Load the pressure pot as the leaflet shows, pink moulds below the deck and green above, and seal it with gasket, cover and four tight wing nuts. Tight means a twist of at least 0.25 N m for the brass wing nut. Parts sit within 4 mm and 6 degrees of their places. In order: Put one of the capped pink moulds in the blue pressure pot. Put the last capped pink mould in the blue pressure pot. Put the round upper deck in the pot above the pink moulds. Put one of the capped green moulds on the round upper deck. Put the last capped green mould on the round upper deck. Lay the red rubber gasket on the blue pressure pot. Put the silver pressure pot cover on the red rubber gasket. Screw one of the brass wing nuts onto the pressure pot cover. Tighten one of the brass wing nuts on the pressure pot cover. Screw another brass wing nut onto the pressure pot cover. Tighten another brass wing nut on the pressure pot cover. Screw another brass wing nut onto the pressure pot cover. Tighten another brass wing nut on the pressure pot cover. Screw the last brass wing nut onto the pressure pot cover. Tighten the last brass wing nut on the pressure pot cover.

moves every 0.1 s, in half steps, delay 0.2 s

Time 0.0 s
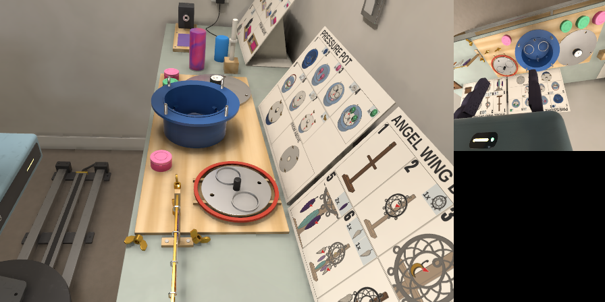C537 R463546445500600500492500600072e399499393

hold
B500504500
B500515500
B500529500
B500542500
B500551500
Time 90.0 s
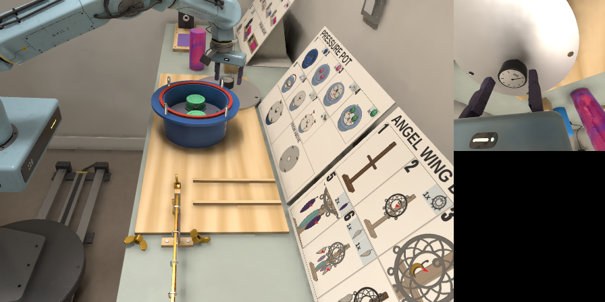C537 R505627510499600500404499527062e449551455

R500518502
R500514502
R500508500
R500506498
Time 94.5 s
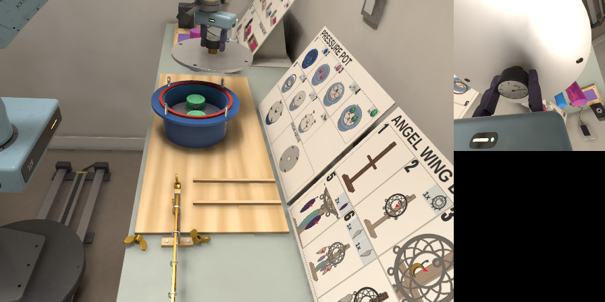C537 R494592488499600500410499543045e433523438

R482492429498516498500
R482492429498516500500
R482492427498514500500
R484496430498514498500
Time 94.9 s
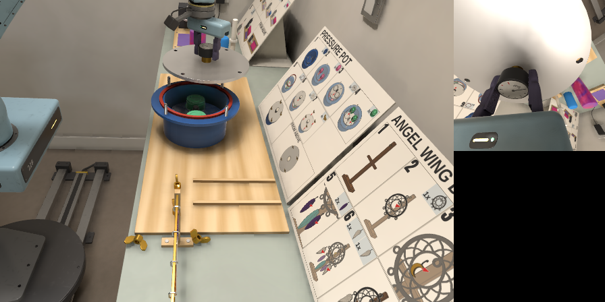C537 R490592472500600501415499553045e427516428

R487498440498514498500
R491502453498512500500e487492474
R494506465500508500500e494498479
R495510477500504498500
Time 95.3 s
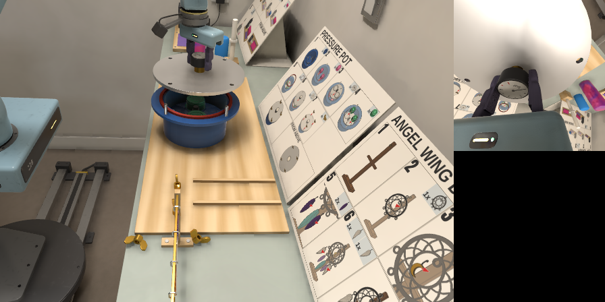C537 R488592460500600501421500561045e421512422

R497510490498502498500
R500510496
R500506498
R500500500
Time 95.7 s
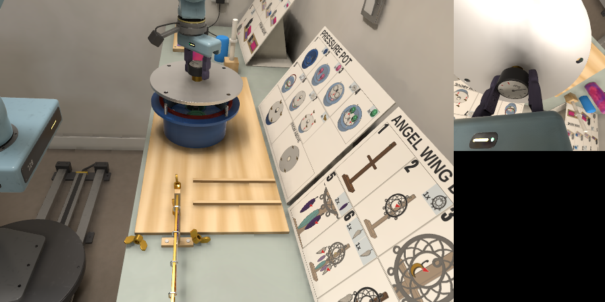C537 R487596454500600500424499565045e421512418

R500496500
hold
hold
hold
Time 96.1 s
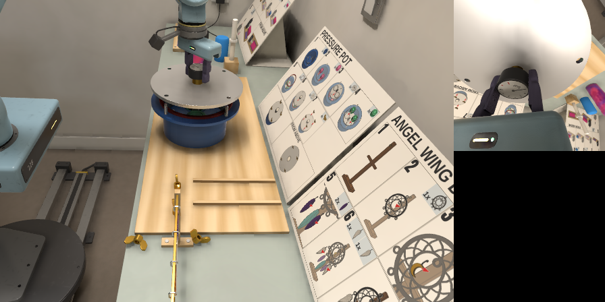C537 R487597454500600500424499565045e422512418

hold
hold
R498490500
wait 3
R500496500
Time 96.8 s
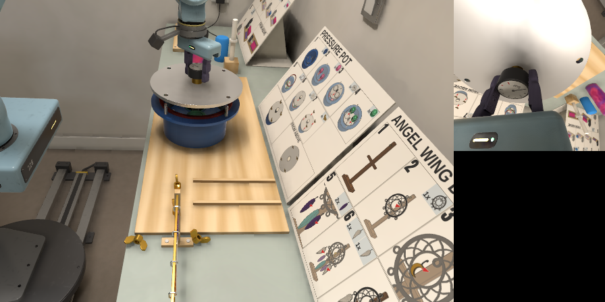C537 R487597454500600500424499565045e421512418

hold
R500498502
R500500502
R498504502
R498504500
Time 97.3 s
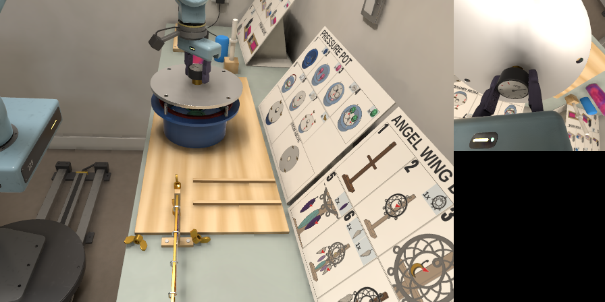C537 R487598454500600500424499565045e422512418

R500506500
R500506500
R498506500
R498504498
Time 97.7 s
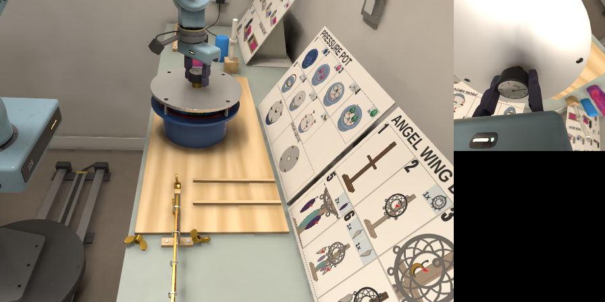C537 R487600454500600500424499565045e423513418

R500504500
R500502500
R500500500
hold
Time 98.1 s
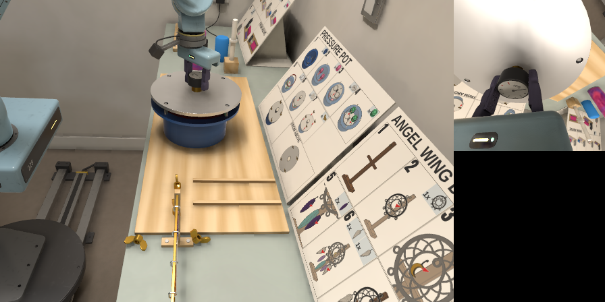C537 R487602454500600500424499565045e423514418

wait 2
R500494500
R500496500
R500498500
R500500500
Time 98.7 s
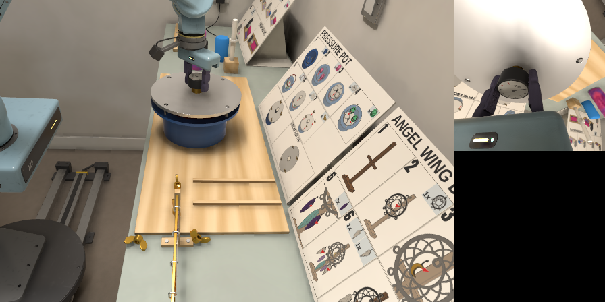C537 R487603454500600500424499565045e424514418

R500502500
R500506500
R500504500
R500502500
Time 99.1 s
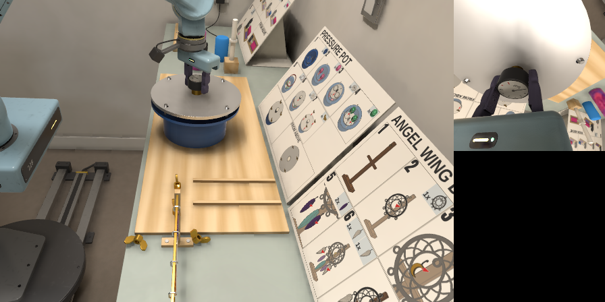C537 R487605454500600500424499565045e425515418

R500500500
R500502500
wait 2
R500508500500500500514
R500508500500500500510
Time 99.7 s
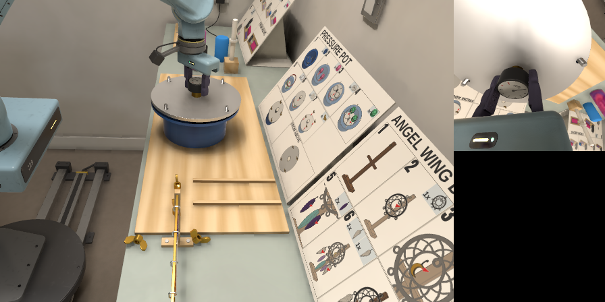C537 R487606454500600500424500565045e425515418

hold
hold
hold
hold
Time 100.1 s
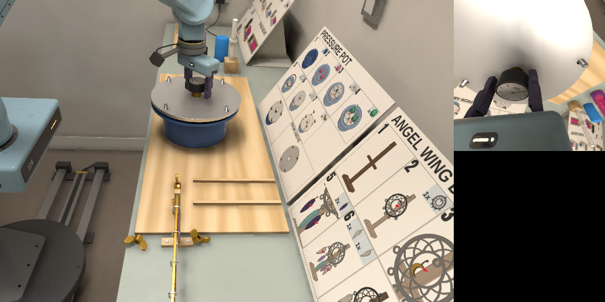C537 R487607454500600500424500565055e426515419

R498496500
R498492502
R498482502
R498472500
R498460496500498500500
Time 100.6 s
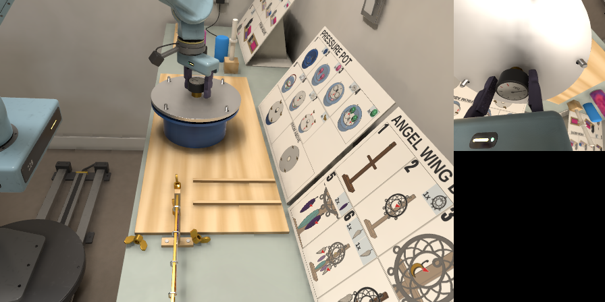C537 R487607454500600500424500565055e425515419

R499454494500494500500
R496456481500490500500
R496462467500484500500
R496476451500478500500
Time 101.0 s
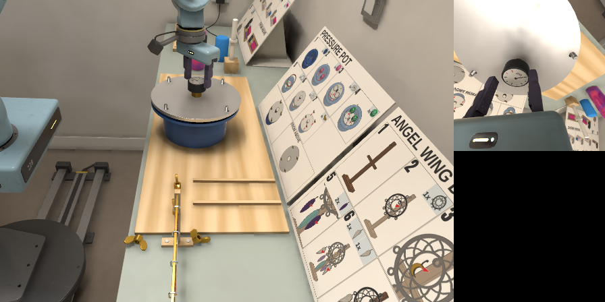C537 R486599454500600500423500563055e421512418

R495488439500470500500
R494496431500466500500
R495504425500464500500
R495506421500462500500e486500450
